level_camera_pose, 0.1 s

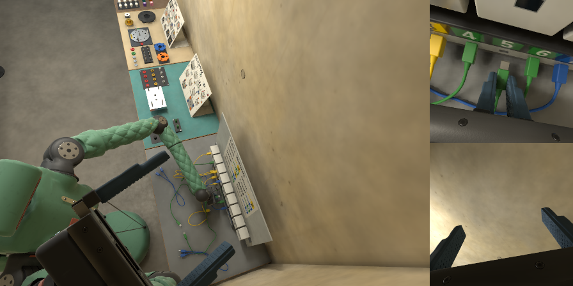R -1 253 50, 76 0 65, 60 36 -71, 110. L 160 1569 387, 47 87 15, 31 0 -95, 15. Base. Camera 2463, 9 89 45, 100 -10 0
R500563263576500565560536429110 L540892347547587515531500405015 B500500500

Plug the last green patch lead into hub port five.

L541892348546587515530500405000
